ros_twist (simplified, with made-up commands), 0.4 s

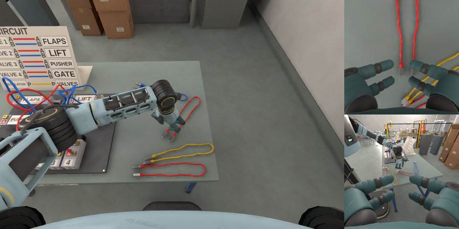R 370 -461 1183, 23 94 -26, 97 -23 0, 25, tips 19 -21 109, 19 21 109, -19 21 109, -19 -21 109. L 466 11 872, 8 -6 -99, -58 -81 0, 25, tips 19 21 109, 19 -21 109, -19 -21 109, -19 21 109. Base. Head 0 57. Camera 123 -3 1478, 54 0 -84, 0 -100 0

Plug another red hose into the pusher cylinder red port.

right_twist: {linear: {x: 0.000, y: 0.000, z: 0.000}, angular: {x: 0.00, y: 0.00, z: 0.00}}
right_gripper: {position: 0.026}
right_thumb: {thumb_x: 0.000, thumb_y: 0.000, thumb_z: 0.000}
right_index: {index_x: 0.000, index_y: 0.000, index_z: 0.000}
right_middle: {middle_x: 0.000, middle_y: 0.000, middle_z: 0.000}
right_ring: {ring_x: 0.000, ring_y: 0.000, ring_z: 0.000}
left_twist: {linear: {x: 0.013, y: 0.005, z: -0.079}, angular: {x: 0.03, y: 0.03, z: 0.05}}
left_gripper: {position: 0.025}
left_thumb: {thumb_x: 0.000, thumb_y: 0.000, thumb_z: 0.000}
left_index: {index_x: 0.000, index_y: 0.000, index_z: 0.000}
left_middle: {middle_x: 0.000, middle_y: 0.000, middle_z: 0.000}
left_ring: {ring_x: 0.000, ring_y: 0.000, ring_z: 0.000}
cmd_vel: {linear: {x: 0.000, y: 0.000}, angular: {z: 0.000}}
head: {pan: 0.00, tilt: 0.00}
